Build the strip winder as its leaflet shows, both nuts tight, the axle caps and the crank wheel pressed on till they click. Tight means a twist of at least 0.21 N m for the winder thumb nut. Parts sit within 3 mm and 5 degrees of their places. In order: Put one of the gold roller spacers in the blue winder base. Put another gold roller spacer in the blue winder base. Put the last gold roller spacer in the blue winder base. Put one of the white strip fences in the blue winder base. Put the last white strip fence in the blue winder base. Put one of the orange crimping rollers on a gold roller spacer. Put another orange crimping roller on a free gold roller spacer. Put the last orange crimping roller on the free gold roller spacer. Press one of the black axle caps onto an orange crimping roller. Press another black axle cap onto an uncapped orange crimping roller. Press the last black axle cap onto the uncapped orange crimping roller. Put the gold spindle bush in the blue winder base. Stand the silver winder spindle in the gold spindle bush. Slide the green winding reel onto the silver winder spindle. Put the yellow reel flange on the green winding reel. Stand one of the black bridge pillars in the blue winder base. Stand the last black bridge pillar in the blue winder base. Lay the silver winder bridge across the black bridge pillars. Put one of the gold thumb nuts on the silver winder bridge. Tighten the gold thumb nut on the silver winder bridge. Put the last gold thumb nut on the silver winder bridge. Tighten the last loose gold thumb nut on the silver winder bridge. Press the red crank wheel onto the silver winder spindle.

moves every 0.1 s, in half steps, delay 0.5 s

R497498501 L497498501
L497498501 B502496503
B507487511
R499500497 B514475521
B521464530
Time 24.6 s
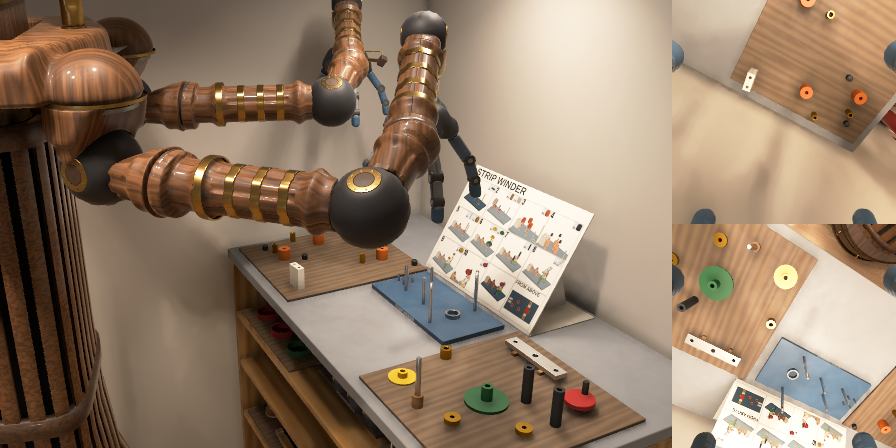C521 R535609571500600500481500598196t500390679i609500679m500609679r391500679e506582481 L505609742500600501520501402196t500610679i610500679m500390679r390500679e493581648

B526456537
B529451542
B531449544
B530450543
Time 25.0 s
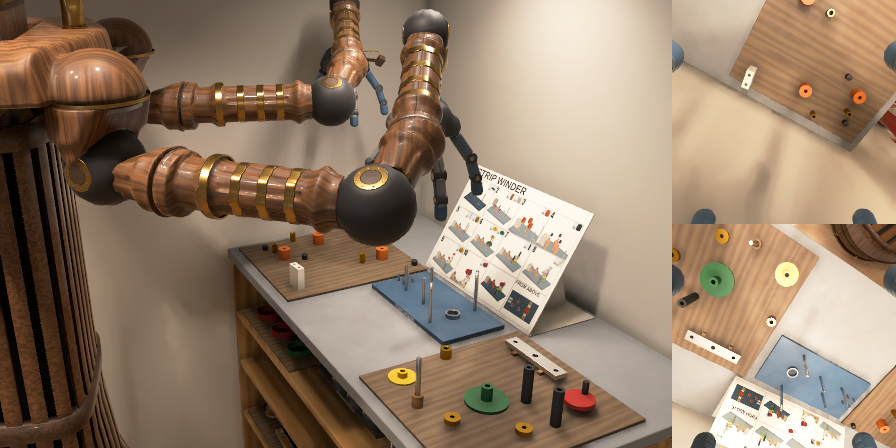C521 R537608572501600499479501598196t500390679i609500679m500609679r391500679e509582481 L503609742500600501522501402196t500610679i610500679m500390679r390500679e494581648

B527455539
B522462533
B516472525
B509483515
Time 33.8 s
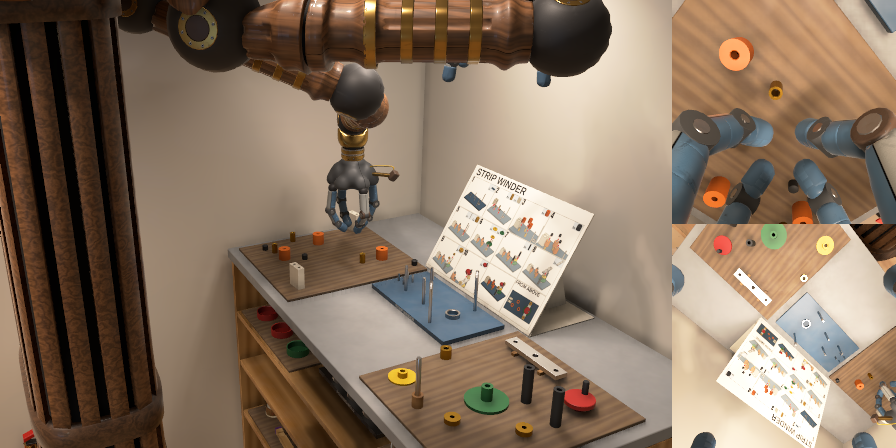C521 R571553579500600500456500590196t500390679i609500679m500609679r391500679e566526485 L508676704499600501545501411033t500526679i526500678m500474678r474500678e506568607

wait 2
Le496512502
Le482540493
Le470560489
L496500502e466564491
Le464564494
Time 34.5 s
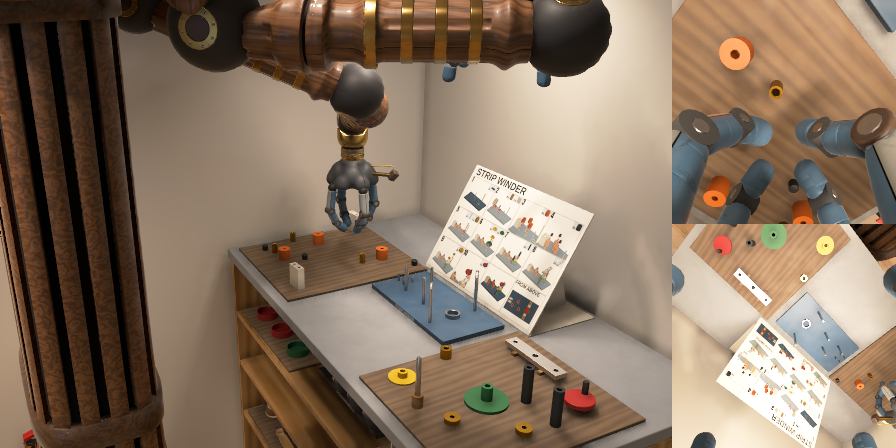C521 R571553579500600500456500590196t500390679i609500679m500609679r391500679e566526485 L508676704499600501545501411033t500526679i526500678m500474678r474500678e506568607

Le463564496
L497500500e460562499
Le459560503
L497500500500500497500e458556508
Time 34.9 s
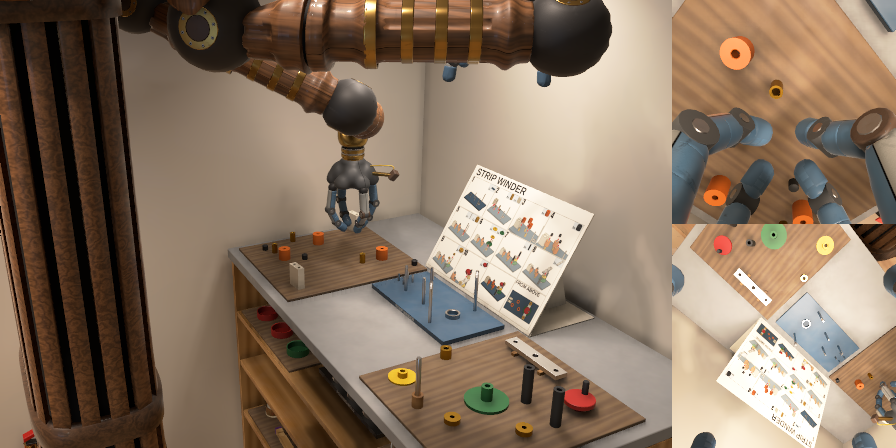C521 R571553579500600500456500590196t500390679i609500679m500609679r391500679e566526485 L508676704499600501545501411033t500526679i527500678m500474678r474500678e502575604

Le457554509
Le456552513
L496500502e455550518
Le455546521
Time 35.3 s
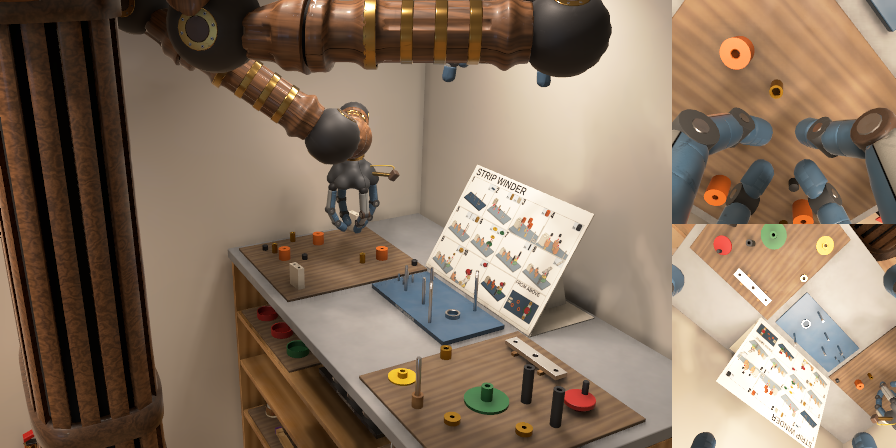C521 R571553579500600500456500590196t500390679i609500679m500609679r391500679e566526485 L508676704499600501545502411033t500526679i527500678m500474678r474500678e494589602

Le457542522
Le456540523
Le457538525
Le458534528
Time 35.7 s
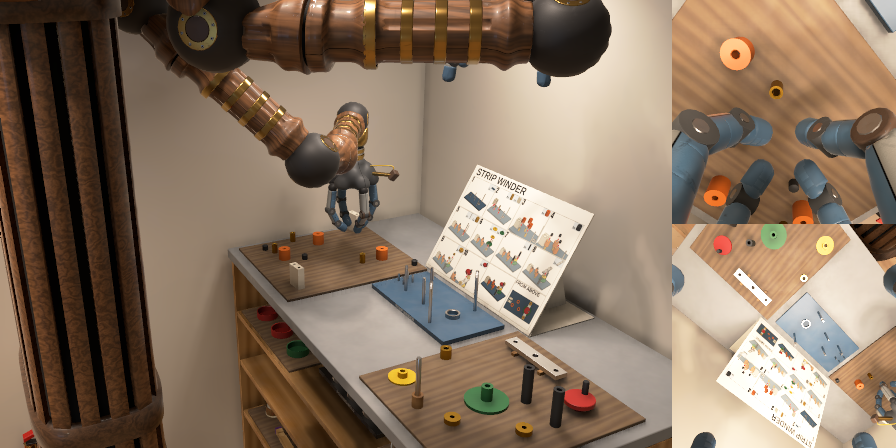C521 R571553579500600500456500590196t500390679i609500679m500609679r391500679e566526485 L508676704499600501545502411033t500526679i527500678m500474678r474500678e484602603

Le459530529
Le459526529
Le462524528
Le465522528
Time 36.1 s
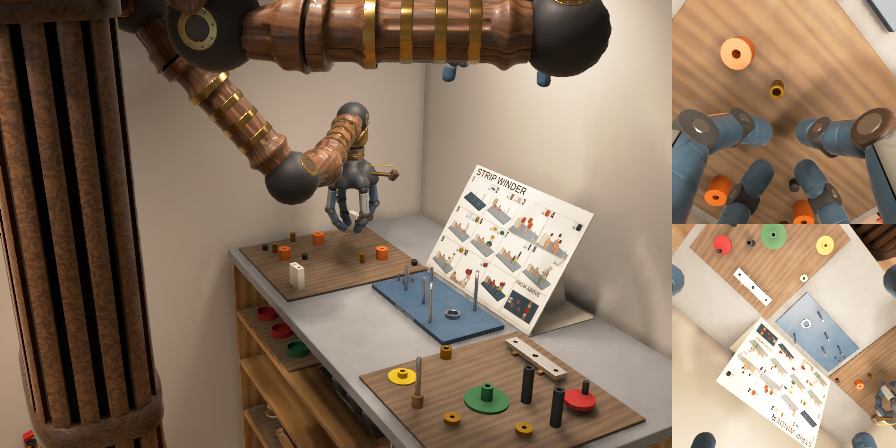C521 R571553579500600500456500590196t500390679i609500679m500609679r391500679e566526485 L508676704499600501545502411033t500526679i527500678m500474678r474500678e473612606

Le466520529
Le468518531
Le469514529
Le473512527
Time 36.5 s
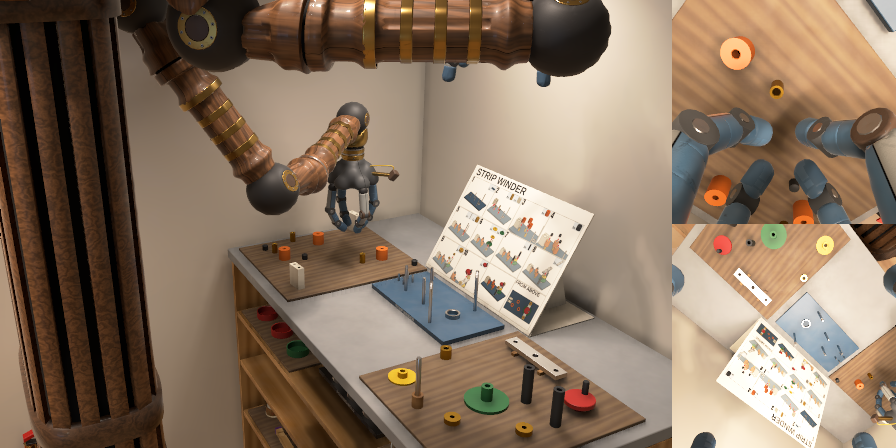C521 R571553579500600500456500590196t500390679i609500679m500609679r391500679e566526485 L508676704499600501545502411033t500526679i527500678m500474678r474500678e463619611

Le476510527
Le476510527
Le477506525
Le480506525
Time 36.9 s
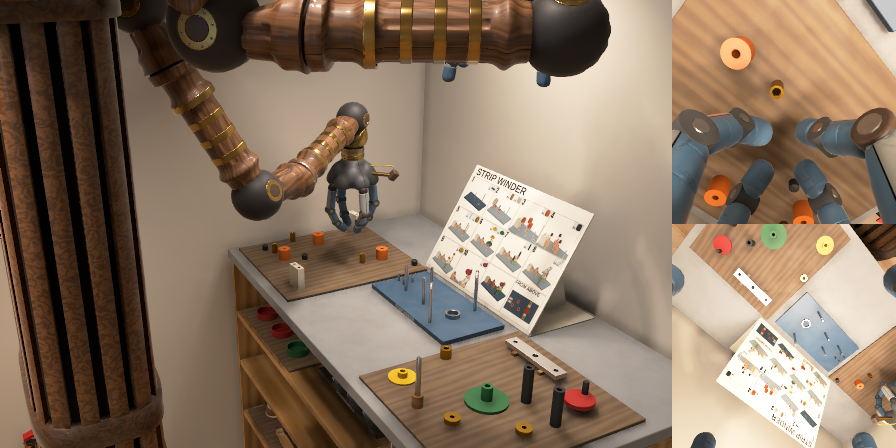C521 R571553579500600500456500590196t500390679i609500679m500609679r391500679e566526485 L508676704499600501545501411033t500526679i527500678m500474678r474500678e455624617

Le481504523
Le484504523
Le485502522
Le485502522
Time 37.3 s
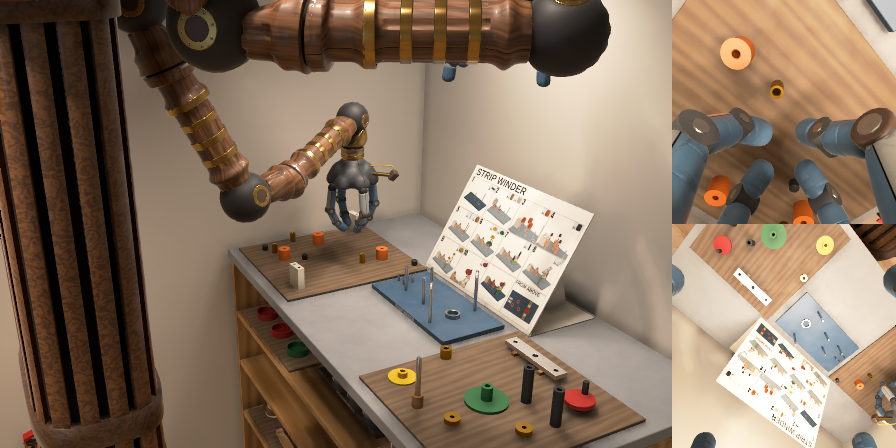C521 R571553579500600500456500590196t500390679i609500679m500609679r391500679e566526485 L508676704499600501545501411033t500526679i527500678m500474678r474500678e448627622

Le485502522
Le487502523
Le488500521
hold
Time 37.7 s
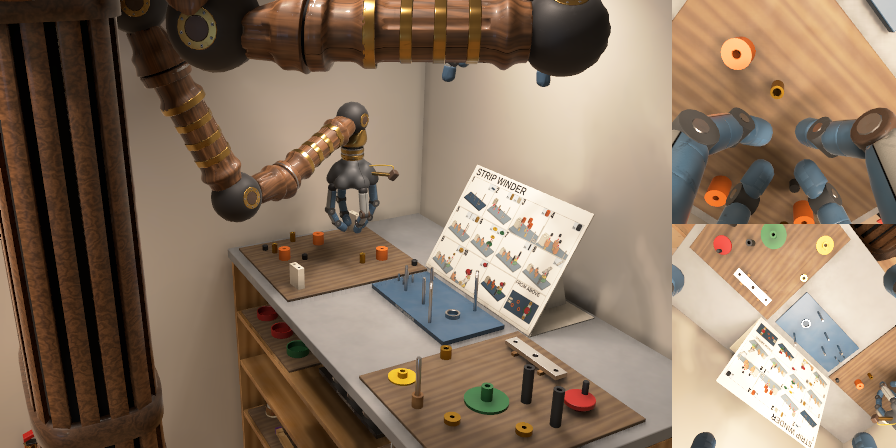C521 R571553579500600500456500590196t500390679i609500679m500609679r391500679e566526485 L508676704499600501545501411033t500526679i527500678m500474678r474500678e442629626

hold
hold
hold
L498498499
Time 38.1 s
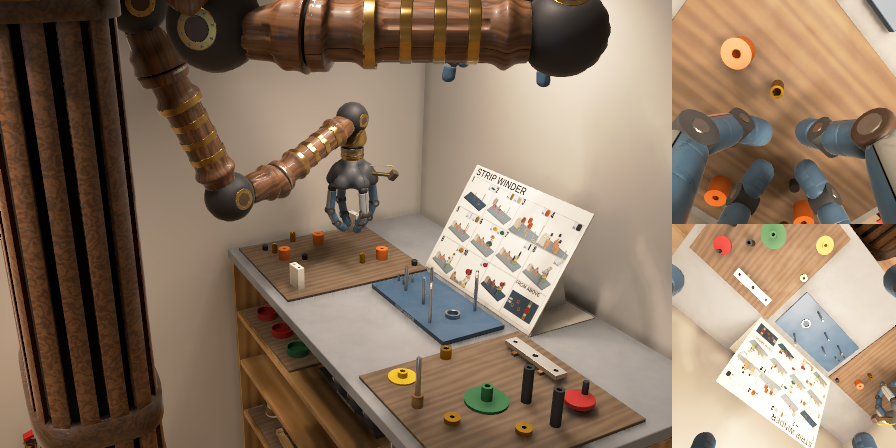C521 R571553579500600500456500590196t500390679i609500679m500609679r391500679e566526485 L508676704499600501545501411033t500526679i527500678m500474678r474500678e438630631

L500496500500502500500
L503492502500504497500e504496511
L505490504500506497500e502496514
L505488504500506497500e503496512
L506486505501508496500e506496512
L508484506499510494500e504496514
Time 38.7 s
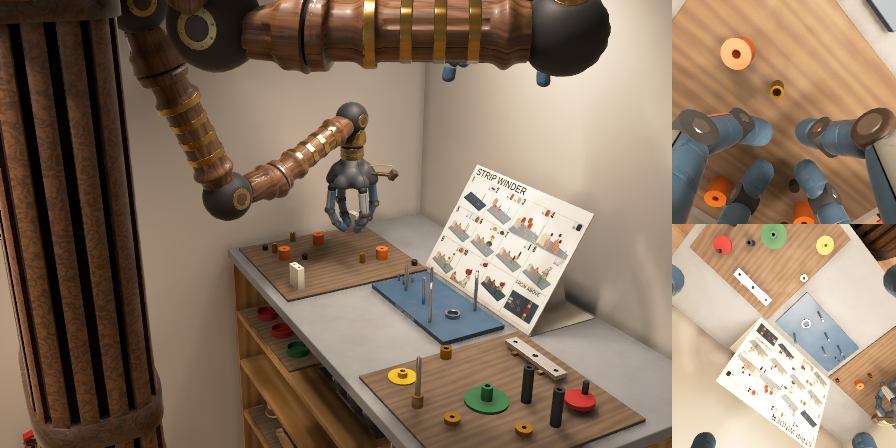C521 R571553579500600500456500590196t500390679i609500679m500609679r391500679e566526485 L508676704500600501545501411033t500526679i527500678m500474678r474500678e437630632

L509480507499512494500e505494517
L509478507501512493500e505494517
L512476507501514493500e503494518
L510476510501516493500e504494521
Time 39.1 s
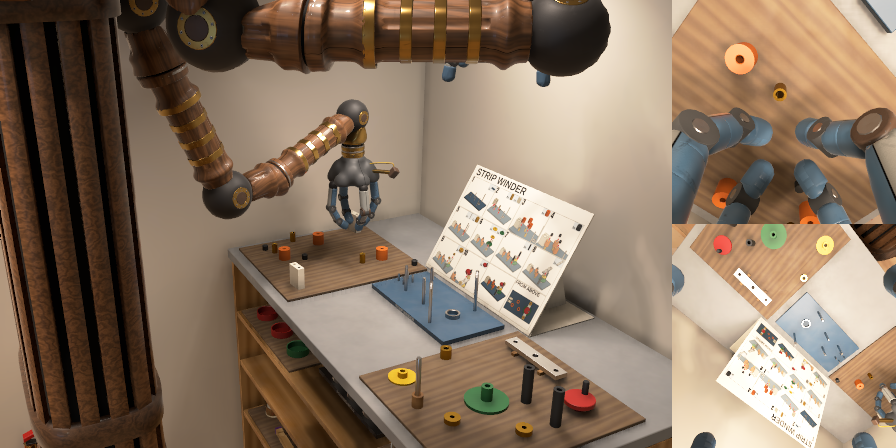C521 R571553579500600500456500590196t500390679i609500679m500609679r391500679e566526485 L509674705501600501542500409033t500526679i527500678m500474678r474500678e436630634

L510474510501516493500e503494522
L510474510502518494500e500494526
L510472510502520494500e499492527
L508470509502520491500e497492526
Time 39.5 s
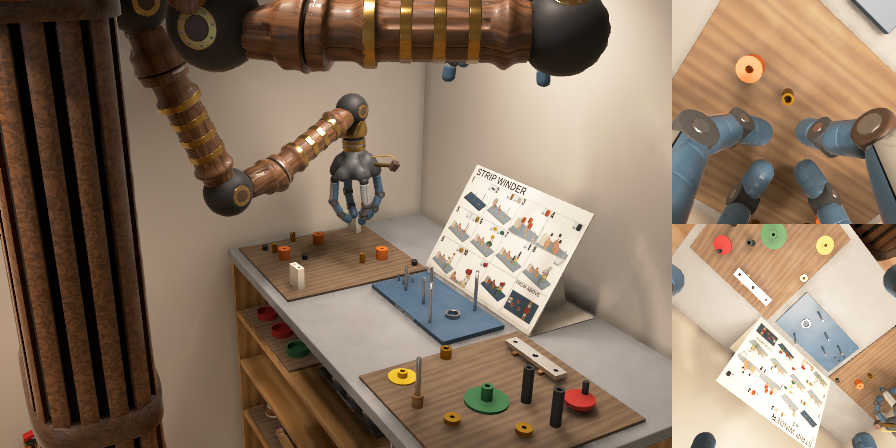C521 R571553579500600500456500590196t500390679i609500679m500609679r391500679e566526485 L512670707506600501533499406033t500526679i527500678m500474678r474500678e436629636

L505470509502522491500e496492527
L505470509502522491500e495492529
L504470511503524493500e493492531
L501472508502524494500e492492532
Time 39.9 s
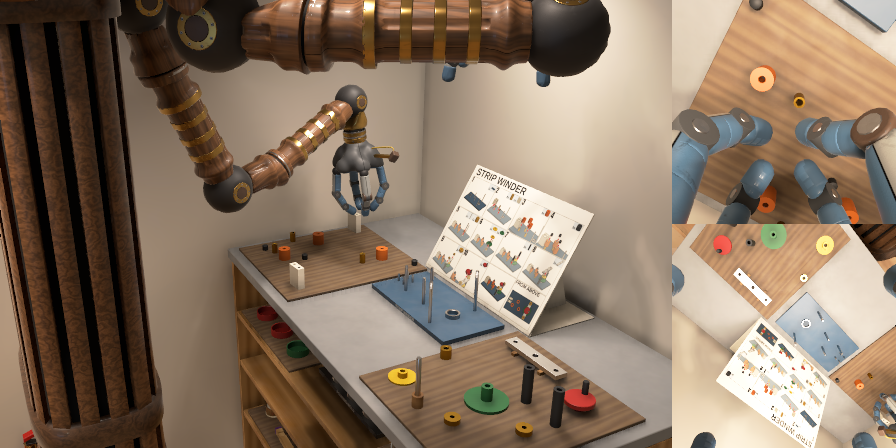C521 R571553579500600500456500590196t500390679i609500679m500609679r391500679e566526485 L515665709510599501521499402033t500526679i527500678m500474678r474500678e436628641

L499474507502526494500e489490532
L497474507502526494500e487490533
L494474508504526495500e484490533
L491476505504526495500e482492532
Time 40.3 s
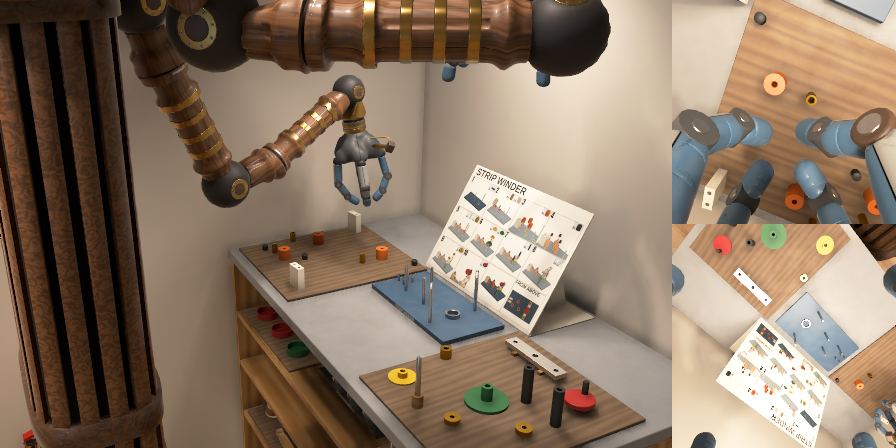C521 R571553579500600500456500590196t500390679i609500679m500609679r391500679e566526485 L517658711516599501505500400033t500526679i527500678m500474678r474500678e434627646

L489480504502528494500e481492531
L486484502501528496500e478492531
L484484500502526497500e478490531
L480488499504526498500e475490528
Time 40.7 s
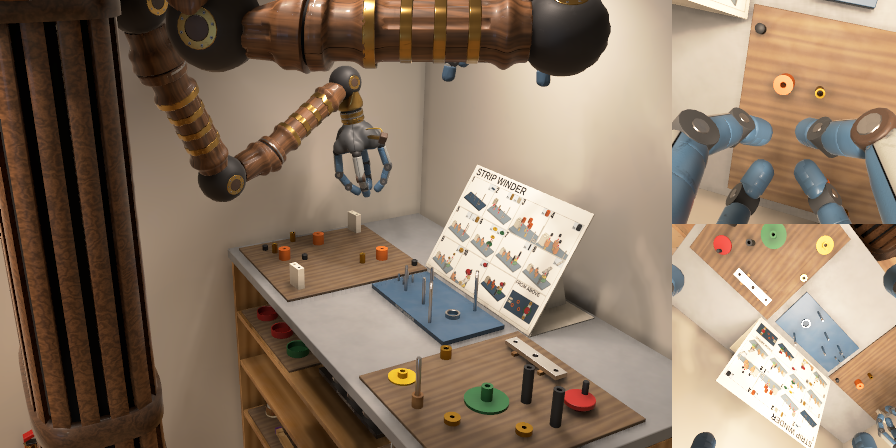C521 R571553579500600500456500590196t500390679i609500679m500609679r391500679e566526485 L518653713520598499485503401033t500526679i527500678m500474678r474500678e431626652

L477494500503524500500e473492527
L472498500500522500500e473492527
L469502501500518503500e472492526
L466508504502514504500e470492522
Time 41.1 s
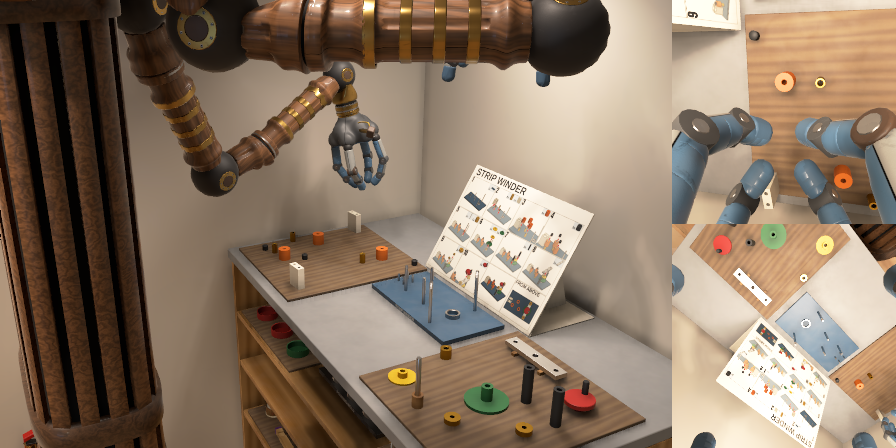C521 R571553579500600500456500590196t500390679i609500679m500609679r391500679e566526485 L516649714523597498465506407033t500526679i527500678m500474678r474500678e426625658

L463514504502510504500e469494519
L461518504501506506500e469494516
L459520506501504508500e470494515
L459522506501500508500e473496512
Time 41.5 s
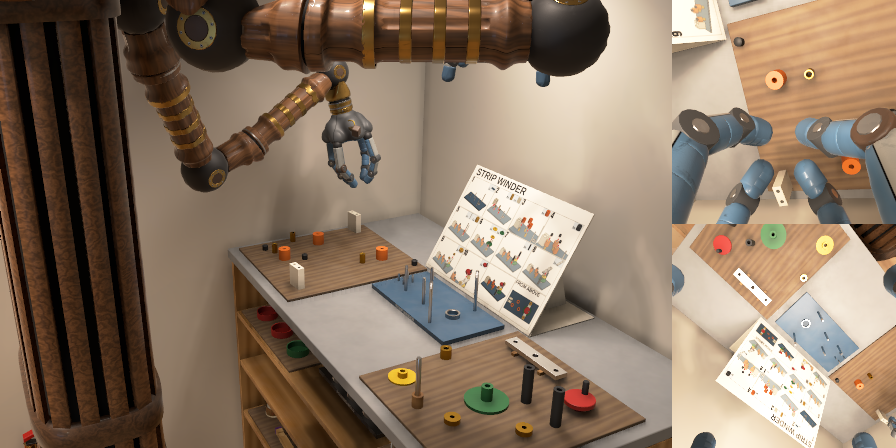C521 R571553579500600500456500590196t500390679i609500679m500609679r391500679e566526485 L511647714523597496448508415033t500526679i527500678m500474678r474500678e419624662

L458524508501498508500e473498509
L458526508503496510500e471496508
L458526508503494510500e472496506
L459524506502494507500e475498506
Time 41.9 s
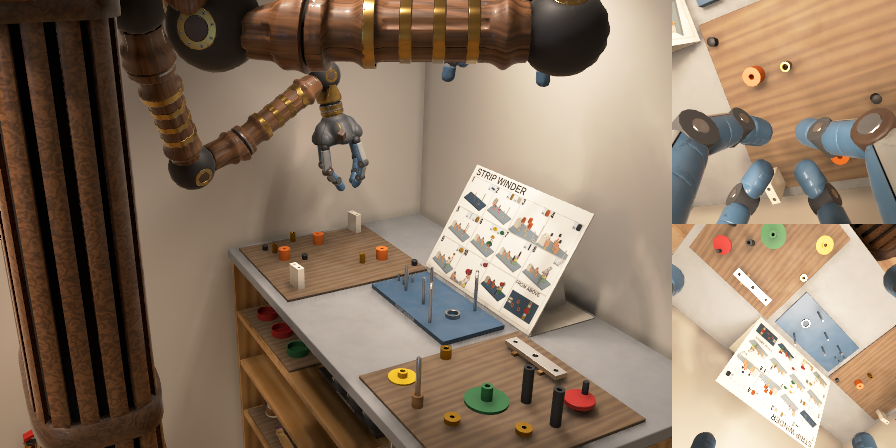C521 R571553579500600500456500590196t500390679i609500679m500609679r391500679e566526485 L503651716519598496441508419033t500526679i527500678m500474678r474500678e411623665

L461522504502496507500e476498504
L465522503501496508500e479496504
L466520501501494508500e483496505
L469518501502494507500e485498503
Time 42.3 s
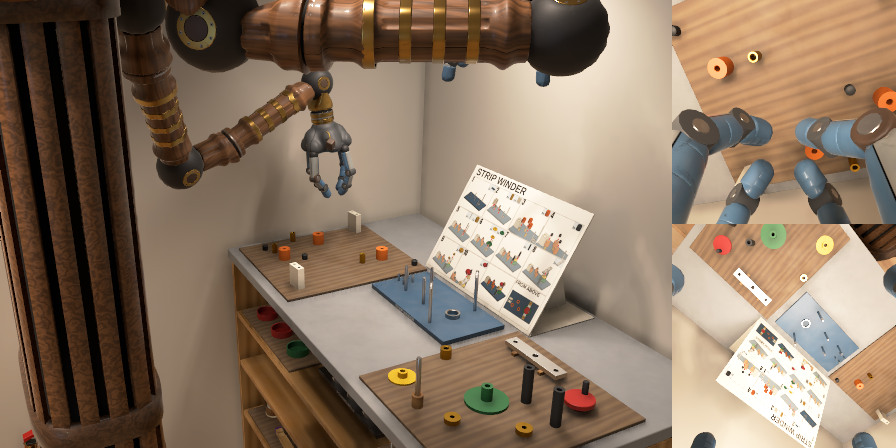C521 R571553579500600500456500590196t500390679i609500679m500609679r391500679e566526485 L494656718513599497442505419033t500526679i527500678m500474678r474500678e404623666

L472516500502496507500e486498502
L476516498501496506500e488498503
L478514498e489498504
L480510499500498503500e492498504
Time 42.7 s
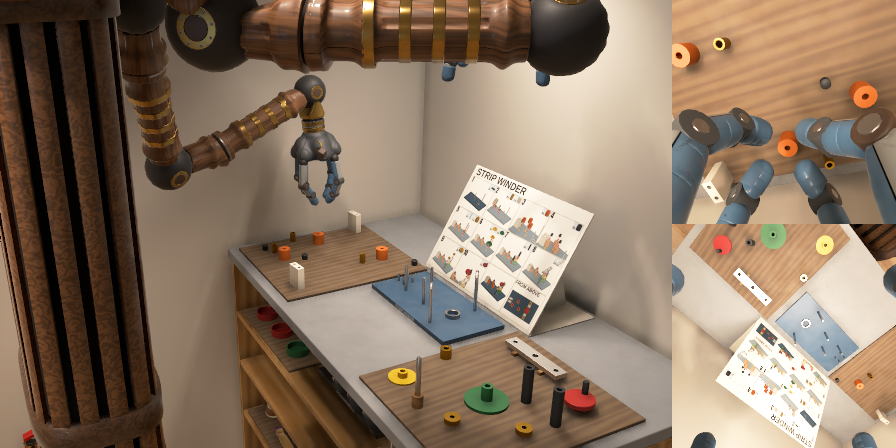C521 R571553579500600500456500590196t500390679i609500679m500609679r391500679e566526485 L486662719508600499445503417033t500526679i527500678m500474678r474500678e398623665

L484506498502498504500e495496503
L487506497e496496505
L493504497
L494500498
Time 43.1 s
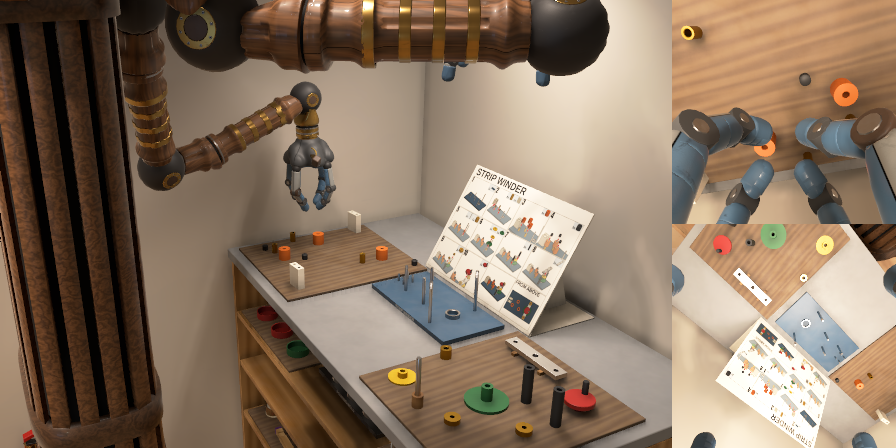C521 R571553579500600500456500590196t500390679i609500679m500609679r391500679e566526485 L480666719503600500448502415033t500526679i527500678m500474678r474500678e394624664

hold
hold
hold
hold
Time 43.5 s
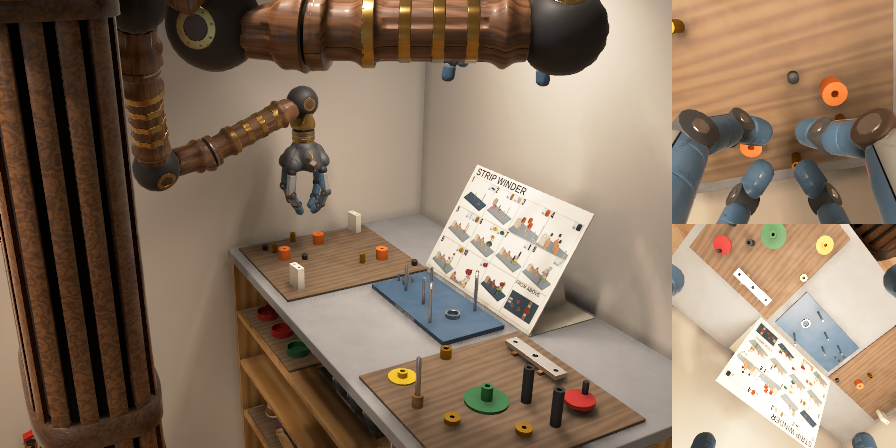C521 R571553579500600500456500590196t500390679i609500679m500609679r391500679e566526485 L476669719501600501449501414033t500526679i527500678m500474678r474500678e391624664

hold
L499498494
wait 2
L497500500500498500500
R498508499t500506500i494500500m500494500r506500500 L494504508503494502500
R498518499t500512500i489500500m500489500r511500500e499494494 L489510517506490505500
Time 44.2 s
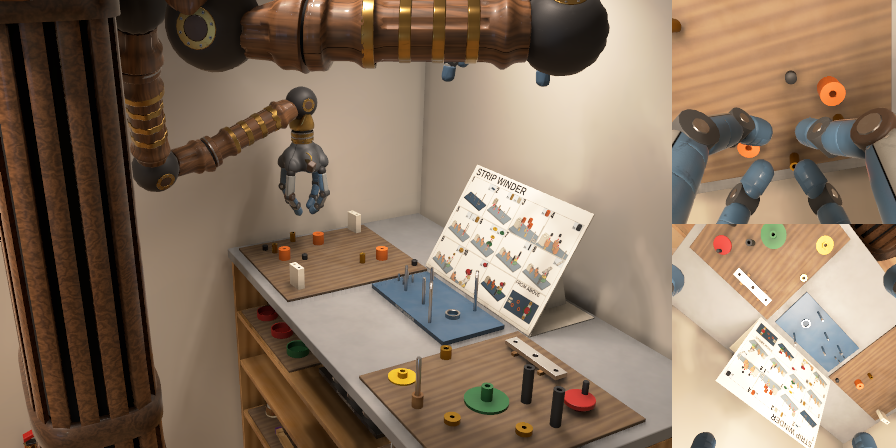C521 R571553579500600500456500590196t500390679i609500679m500609679r391500679e566526485 L476669719501600501449501414033t500526679i527500678m500474678r474500678e391624663

R502512501t500511500i489500500m500489500r511500500e499482492 L477520535507488503500
R502502504t500508500i489500500m500489500r511500500e500478497 L466530552507486503500
R497508500t500506500i489500500m500489500r511500500e497472490 L460538566507486503500
R495524493t500505500i489500500m500489500r511500500e495470478 L461544568509488502500
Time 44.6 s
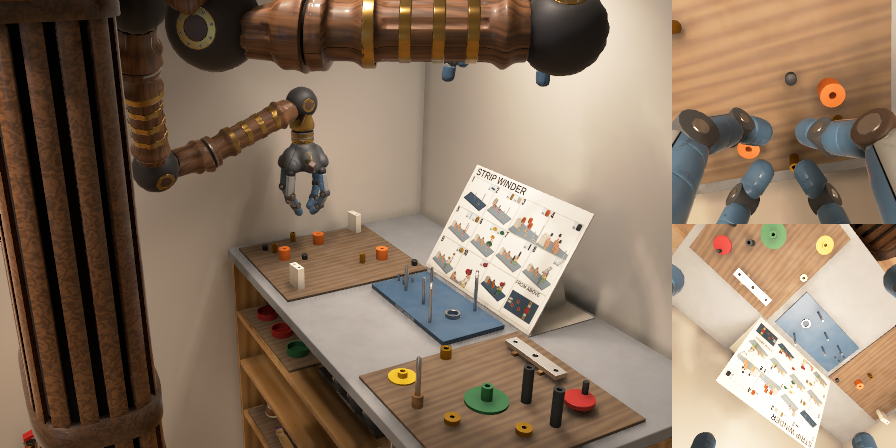C521 R571553579500600500456500590196t500390679i609500679m500609679r391500679e566526485 L476669719501600501449501414033t500526679i527500678m500474678r474500678e391624663

R491550485t500506500i489500500m500489500r511500500e490464464 L466544555509488502500
R489572478t500507500i489500500m500489500r511500500e486460453 L474540538509488502500
R487590472t500508500i489500500m500489500r511500500e490498458 L486532517509490502500
R488596470t500508500i489500500m500489500r511500500e493538467 L493520505507492501500
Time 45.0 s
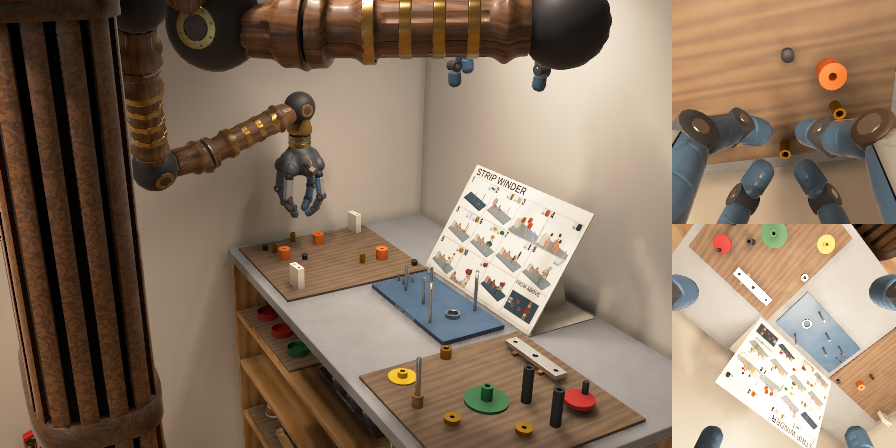C521 R571555580500600499456501590174t500403679i596500679m500596679r404500679e566523483 L471674727497600506457504410033t500526679i527500678m500474678r474500678e390623664

R487600472t500508500i489500500m500489500r511500500e494558472 L500508500e504500498
R486600473t500509500i489500500m500489500r511500500e494562475 L500502497e505494504
R486596476t500509500i488500500m500488500r512500500e492560475 L500498497502500501500
R484600475t500509500i488500500m500488500r512500500e490560477 Le503500502
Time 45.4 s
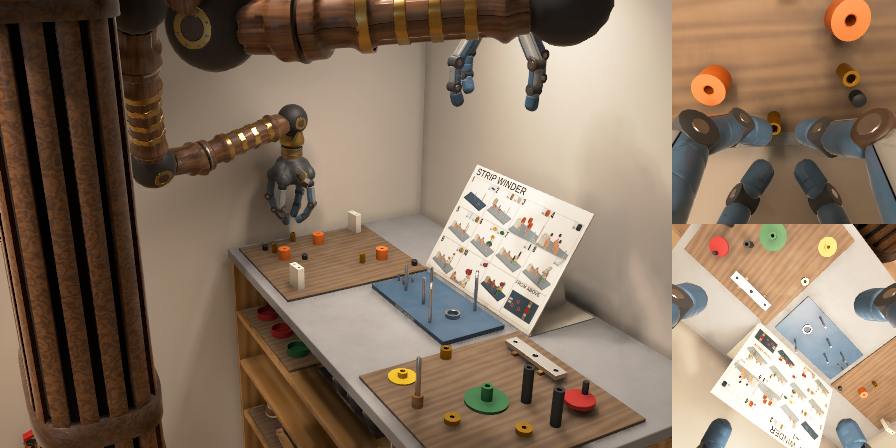C521 R570566578501600499456501590152t500411679i583500679m500583679r417500679e564515476 L464684740494599510466508406033t500526679i527500678m500474678r474500678e389623666

R484598475t500510500i488500500m500488500r512500500e489556478
R486598473t500511500i487500500m500487500r513500500e488556480
R487594474t500512500i487500500m500487500r513500500
R487600474t500512500i487500500m500487500r513500500
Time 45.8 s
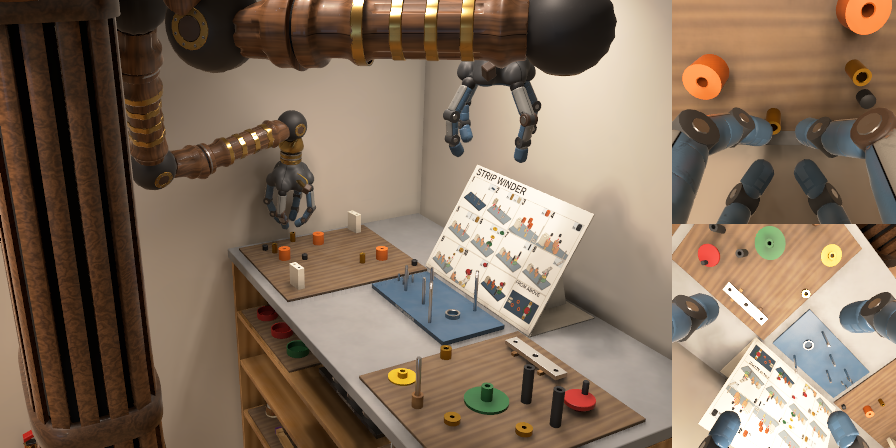C521 R567588572500600500456501590128t500422679i569500679m500569679r431500679e563525469 L464686741494599513469510405033t500526679i527500678m500474678r474500678e389623665

R487600474t500513500i487500500m500487500r513500500
R487598474t500513499i487500499m500487499r513500499e482550483
R487598474t500513499i487500499m500487499r513500499e483546486
R487598474t500513500i494500500m500494500r506500500e480550487
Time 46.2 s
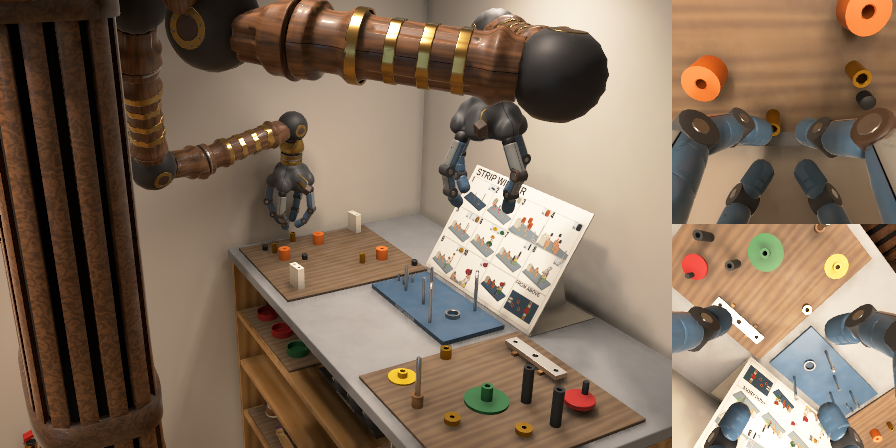C521 R565610567500600499456501590101t500434679i555500679m500555679r445500679e560537463 L463687741493599513469510405033t500526679i527500678m500474678r474500678e389623665

R486596476t500512500i495500500m500495500r505500500e479552491
R486592479t500512500i497500500m500497500r503500500e478552493
R490580484t500505498i489500496m500489496r511500496e474560494
R492562488t500501500i498500500m500498500r502500500e477552497 L498498499
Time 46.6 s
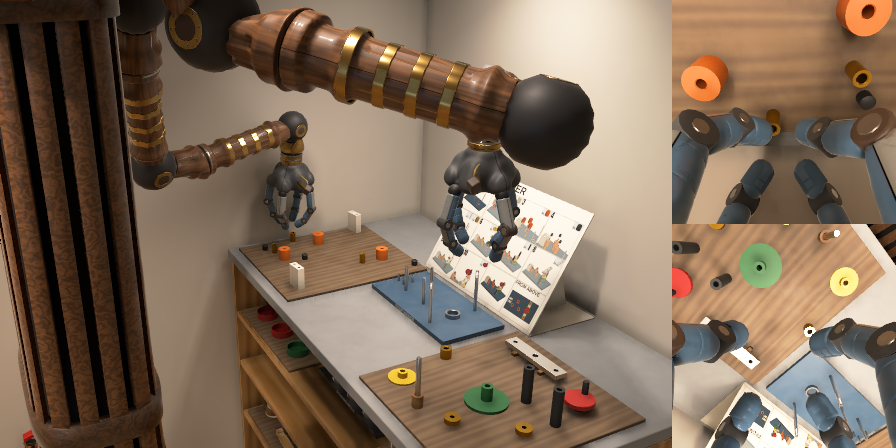C521 R562633562500600500456500590069t500450679i539500679m500539679r461500679e556550459 L463687741493599513469510405033t500526679i527500678m500474678r474500678e389623665

R495542491t500503499i497500499m500497499r503500499e487530500
R497524495t500510496i489500495m500489495r511500495
R497510498t500502501i503500501m500503501r497500501
Rt500502499i496500498m500496498r504500498
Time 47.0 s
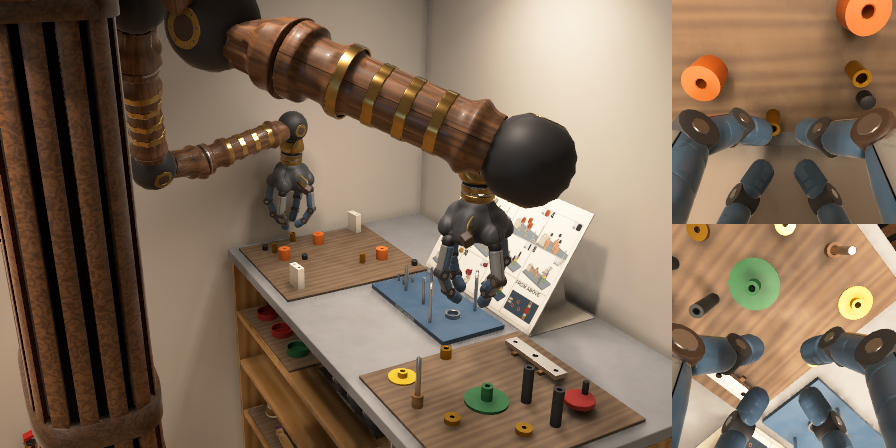C521 R560654557500600500456500590046t500466679i531500679m500531679r469500679e551561456 L463687741493599513469510405033t500526679i527500678m500474678r474500678e389623665

Rt500496503i508500504m500508504r492500504
hold
hold
hold
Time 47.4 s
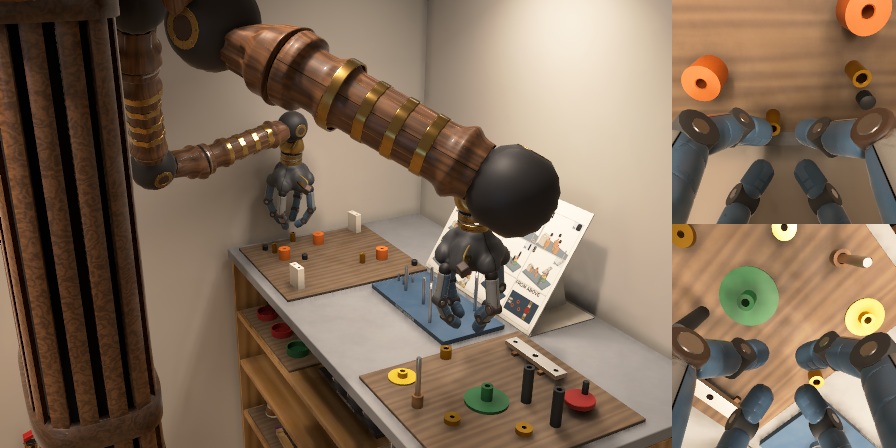C521 R559665556500600500456500590033t500472677i525500677m500525677r475500677e547569455 L463687741493599513469510405033t500526679i527500678m500474678r474500678e389623665

hold
R498498496i501500500m500501500r499500500
hold
hold
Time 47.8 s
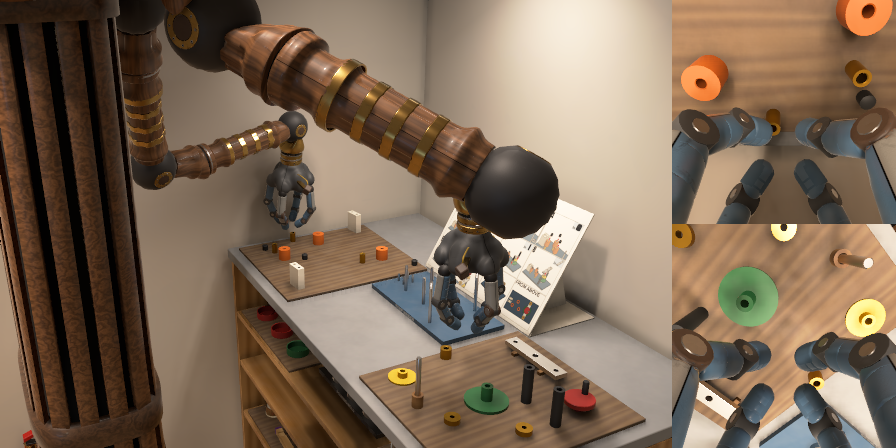C521 R559665556500600500456500590037t500471679i527500678m500527678r473500678e547569455 L463687741493599513469510405033t500526679i527500678m500474678r474500678e389623665

R498498499
hold
L500502500
L506508502
L507518503
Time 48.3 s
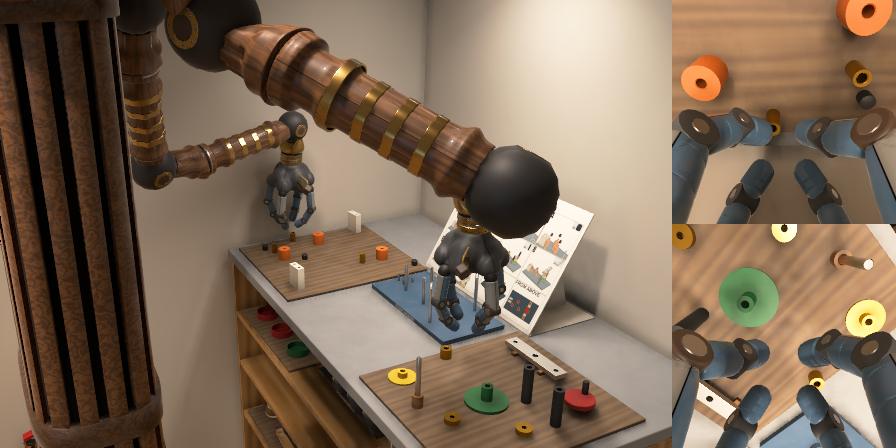C521 R559665555500600500456500590040t500470679i530500679m500530679r470500679e547569455 L463687741493599513469510405033t500526679i527500678m500474678r474500678e389623665

L507530503501502498500
L503534502
L501530498
L498522496t500494500i495500500m500504500r504500500
L498514496t500489500i490500500m500510500r510500500
L497506498t500489500i489500500m500511500r511500500
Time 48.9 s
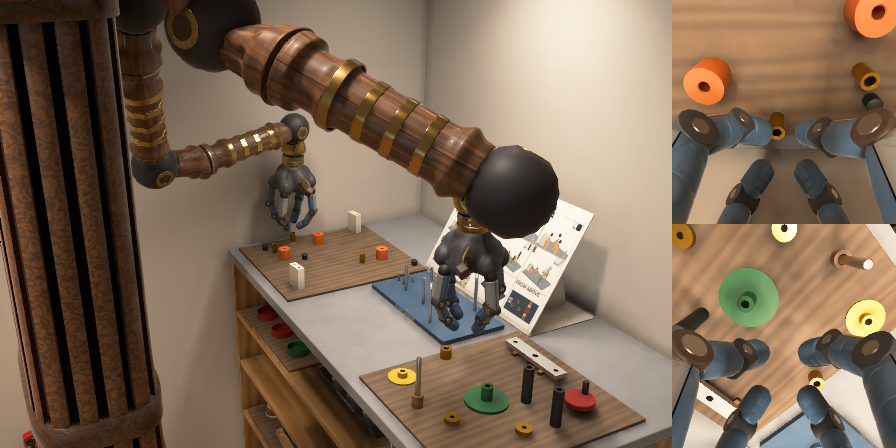C521 R559665556500600500456500590040t500470679i530500679m500530679r470500679e547569455 L465689742493599513469510405033t500526679i527500678m500474678r474500678e390623666

Lt500497498i495500498m500505498r505500498
Lt500489494i483500491m500517491r517500491
Lt500485492i479500488m500521488r520500488
Lt500480489i473500483m500527483r526500483
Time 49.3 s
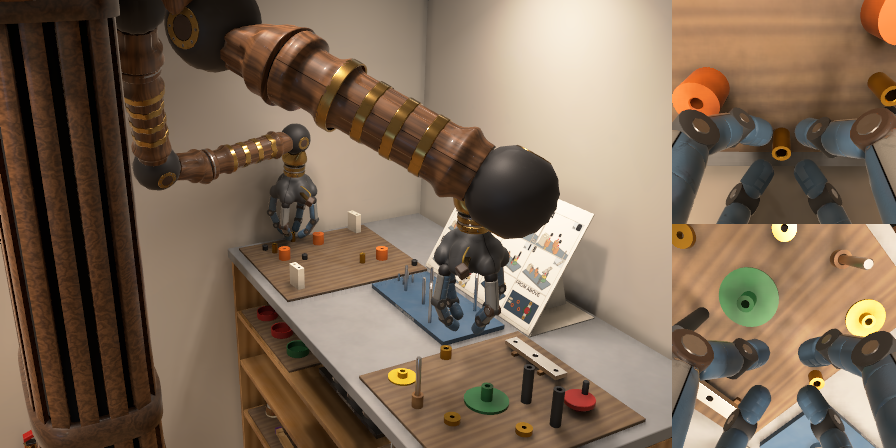C521 R559665556500600500456500590040t500470679i530500679m500530679r470500679e547569455 L465696742494599513468511406032t500525679i526500679m500474678r474500678e392623664

Lt500478486i469500479m500530479r530500479
L500492497t500480487i471500480m500529480r528500481
L500480497t500481488i474500482m500526482r526500483
L507466488500494500500t500482488i475500483m500525483r524500484
